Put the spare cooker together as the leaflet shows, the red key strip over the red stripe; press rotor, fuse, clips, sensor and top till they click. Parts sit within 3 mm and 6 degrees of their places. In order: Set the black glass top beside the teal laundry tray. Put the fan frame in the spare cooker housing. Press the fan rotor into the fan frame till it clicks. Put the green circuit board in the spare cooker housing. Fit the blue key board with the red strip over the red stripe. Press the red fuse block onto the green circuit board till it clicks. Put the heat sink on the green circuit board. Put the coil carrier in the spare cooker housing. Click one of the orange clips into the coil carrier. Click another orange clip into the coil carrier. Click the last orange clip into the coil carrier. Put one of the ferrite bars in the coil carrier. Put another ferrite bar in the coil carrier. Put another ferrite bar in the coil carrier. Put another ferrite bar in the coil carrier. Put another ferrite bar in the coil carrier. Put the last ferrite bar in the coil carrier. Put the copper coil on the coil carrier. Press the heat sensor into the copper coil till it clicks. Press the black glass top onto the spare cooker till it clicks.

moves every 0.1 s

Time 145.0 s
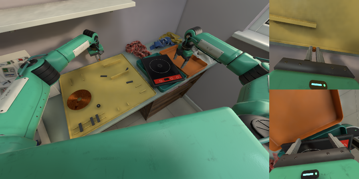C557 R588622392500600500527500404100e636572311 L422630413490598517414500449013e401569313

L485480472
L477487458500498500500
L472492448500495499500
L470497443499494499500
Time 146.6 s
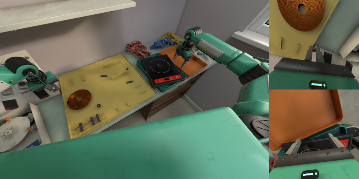C557 R588622392500600500527500404100e636572312 L375620323486598513432500427013e340562233

L471497443500494500500
L471497442500495500500
L471497443499495500500
L471497443499494500500
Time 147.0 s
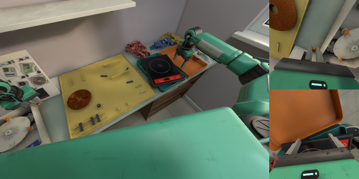C557 R588622393500600500527500404100e636572313 L363619298485598512438500421013e341554204

L471496443500494500500
L471496444500495500500e522480440
L471497444499495500500e525483444
L471498444499494499500e528484448
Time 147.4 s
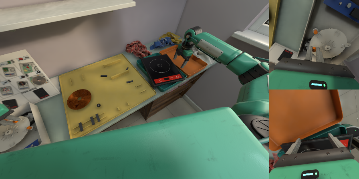C557 R588621393500600500527500404100e636572313 L351617277484598511444500417013e351544177

L472498444500494500500e532484450
L474499448500495500500
L477500455499497500500
L480505462499498500500
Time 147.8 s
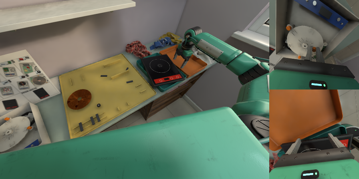C557 R588621393500600500527500404100e636572313 L340617254484598510451500413013e364538159

L484510468e516495483
L490513479e509501489
L495514490
L498511497
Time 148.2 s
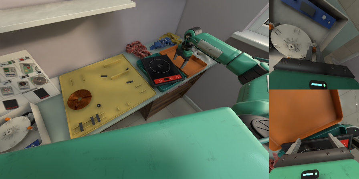C557 R588622393500600500527500404100e635572313 L334623243484598509452500412013e368538154

L500506499
L501503499
L501502499
hold
